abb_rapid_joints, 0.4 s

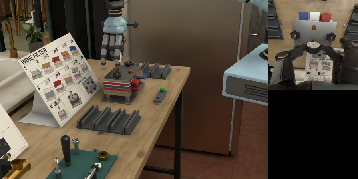R joints -22 47 -35 93 32 51 -134, 777 -24 187, -1 -1 -100, -31 95 0, 42, tips 0 -34 175, 30 94 176, 0 32 177, -30 96 176. Torso joints 630. Camera -209 1205 684, 54 -74 -39, -81 -58 -2
MoveAbsJ [-22.3,46.6,-35.5,93.5,32.4,51.1,-133.9], vmax, fine, tool0;
g_MoveTo 42.4;
Set_thumb [0.0,-34.1,175.3];
Set_index [30.3,94.2,175.9];
Set_middle [0.0,31.7,177.5];
Set_ring [-30.3,95.6,176.3];
Set_torso [630.5];

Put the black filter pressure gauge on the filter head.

MoveAbsJ [-22.2,46.7,-35.3,93.3,32.7,50.7,-134.0], vmax, fine, tool0;
g_MoveTo 27.8;
Set_thumb [0.0,-2.5,163.5];
Set_index [30.3,94.2,175.8];
Set_middle [0.0,-13.8,156.0];
Set_ring [-30.3,95.5,176.4];
